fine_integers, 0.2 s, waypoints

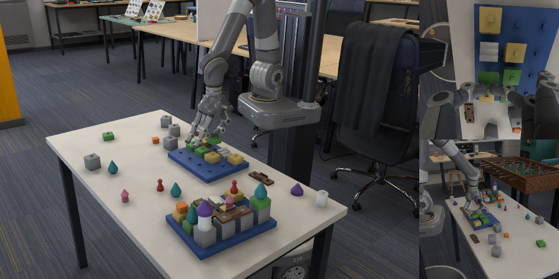R 367 153 87, 0 0 -100, 96 29 0, 2, tips 0 -16 158, 30 108 171, 0 10 160, -30 102 174. Base. Camera 854 1399 684, -32 -85 -42, -94 35 0
36668,15267,8696,-18698,-25238,76,243,0,-1554,15838,3034,10760,17059,0,1019,16015,-3034,10159,17420,0,0,0

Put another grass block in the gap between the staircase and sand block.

36350,15544,7407,-18674,-25205,62,0,0,-1195,15663,3034,10849,17019,0,418,15690,-3034,10756,16988,16,1,-1
